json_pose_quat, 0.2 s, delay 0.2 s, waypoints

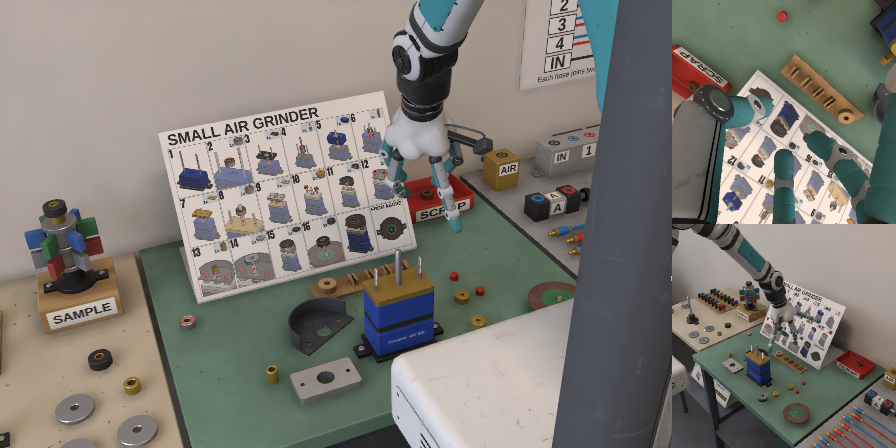R 632 -59 219, 29 -12 -95, 30 95 -3, 40, tips 0 -28 147, 113 -37 129, 16 23 146, -16 22 146, -113 -36 129. Base. Camera -272 417 775, 80 -29 -53, -37 -93 -5
{"arm": {"position": [0.632, -0.059, 0.219], "rotation": [0.153, 0.146, 0.977, -0.037], "gripper": 0.040, "thumb": [0.000, -0.028, 0.147], "index": [0.113, -0.037, 0.129], "middle": [0.016, 0.023, 0.146], "ring": [-0.016, 0.022, 0.146], "little": [-0.113, -0.036, 0.129]}, "base": [0.000, 0.000, 0.000]}

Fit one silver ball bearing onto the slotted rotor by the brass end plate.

{"arm": {"position": [0.608, 0.041, 0.223], "rotation": [0.083, 0.013, 0.996, -0.029], "middle": [0.016, 0.023, 0.147], "ring": [-0.016, 0.023, 0.147]}}
